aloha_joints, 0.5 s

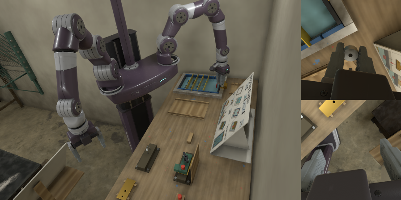R joints 43 24 7 115 0 34 -43, 322 -432 297, 0 0 -100, 0 -100 0, 94. L joints 63 30 43 96 2 12 16, 207 479 134, 0 -2 -100, 99 -16 0, 24. Torso joints 892. Base. Camera 956 -471 904, -71 39 -59, 57 81 -15
[1.107, 0.521, 0.753, 1.670, 0.028, 0.211, 0.274, 0.25, 0.752, 0.426, 0.129, 1.999, 0.001, 0.590, -0.753, 1.00, 0.892, 0.000, 0.000, 0.000]

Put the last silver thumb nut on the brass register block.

[1.330, 0.712, 0.627, 1.427, -0.012, 0.383, 0.248, 0.00, 0.751, 0.425, 0.129, 1.999, -0.001, 0.589, -0.751, 1.00, 0.892, 0.000, 0.000, 0.000]
